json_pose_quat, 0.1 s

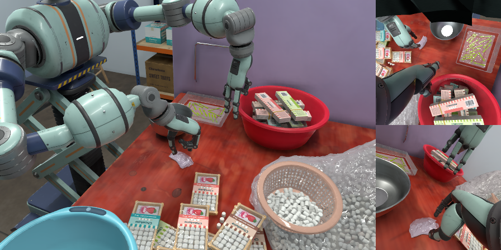R 554 -128 50, 0 0 -100, 83 56 0, 17, tips 15 13 124, 21 59 126, 6 32 80, -10 32 70. L 691 62 185, 49 56 -67, 38 56 74, 0, tips 55 -103 75, 27 -144 97, 5 -41 64, -18 -145 97. Camera 816 -736 575, -32 77 -55, 92 39 0
{"right": {"position": [0.554, -0.128, 0.050], "rotation": [0.000, 0.471, 0.882, 0.001], "gripper": 0.017, "thumb": [0.015, 0.013, 0.124], "index": [0.021, 0.059, 0.126], "middle": [0.006, 0.032, 0.080], "ring": [-0.010, 0.032, 0.070]}, "left": {"position": [0.691, 0.062, 0.185], "rotation": [0.161, 0.285, 0.868, 0.374], "gripper": 0.000, "thumb": [0.055, -0.103, 0.075], "index": [0.027, -0.144, 0.097], "middle": [0.005, -0.041, 0.064], "ring": [-0.018, -0.145, 0.097]}}

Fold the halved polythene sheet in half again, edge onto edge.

{"right": {"position": [0.557, -0.129, 0.049], "rotation": [0.000, 0.528, 0.849, 0.001], "gripper": 0.018, "middle": [0.006, 0.034, 0.076], "ring": [-0.010, 0.032, 0.069]}, "left": {"index": [0.027, -0.143, 0.097], "ring": [-0.018, -0.144, 0.097]}}
